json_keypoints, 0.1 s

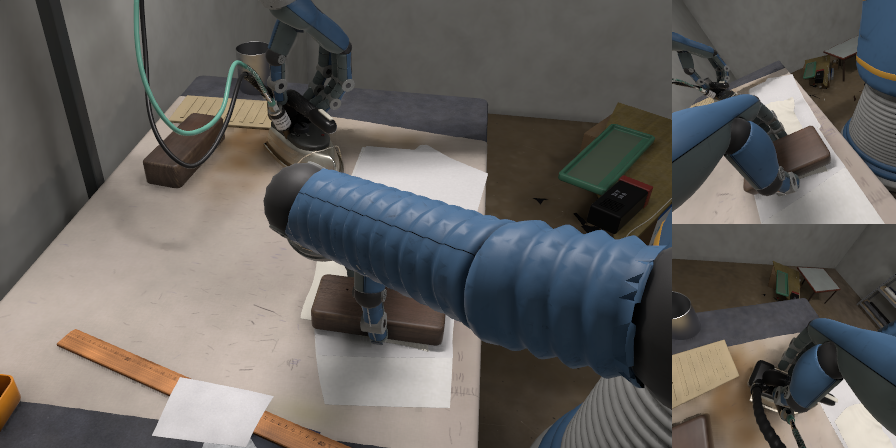R 841 -265 921, 23 10 -97, -76 -60 -24, 40, tips 26 42 198, 37 108 200, 7 107 199, -22 109 194. L 606 191 834, -18 -3 -98, -2 100 -2, 82, tips 26 -20 198, 37 -127 200, 7 -128 199, -22 -129 194. Camera 532 898 1497, 16 -79 -60, -98 -19 0
{"right": {"points": [813.0, -276.1, 1037.1, 863.4, -246.7, 928.0, 817.7, -282.6, 913.7], "thumb": [26.5, 42.0, 197.6], "index": [37.2, 108.0, 199.6], "middle": [6.8, 107.5, 199.2], "ring": [-21.9, 108.6, 193.6]}, "left": {"points": [627.4, 194.2, 951.8, 605.0, 241.8, 832.6, 607.1, 140.2, 835.0], "thumb": [26.5, -20.4, 198.0], "index": [36.8, -127.4, 199.8], "middle": [6.9, -128.5, 199.4], "ring": [-22.0, -129.1, 193.5]}}

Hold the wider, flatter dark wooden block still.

{"right": {"points": [816.6, -274.1, 1020.7, 867.5, -244.3, 912.0, 822.3, -280.5, 897.4], "thumb": [26.4, 42.0, 197.6], "index": [37.2, 108.1, 199.6], "middle": [6.6, 107.1, 198.7], "ring": [-21.9, 108.2, 193.7]}, "left": {"points": [627.2, 194.4, 952.1, 605.2, 234.4, 833.0, 607.1, 147.9, 835.0], "thumb": [27.3, -57.5, 192.0], "index": [36.4, -106.7, 197.3], "middle": [6.9, -116.6, 197.3], "ring": [-21.9, -124.5, 192.9]}}
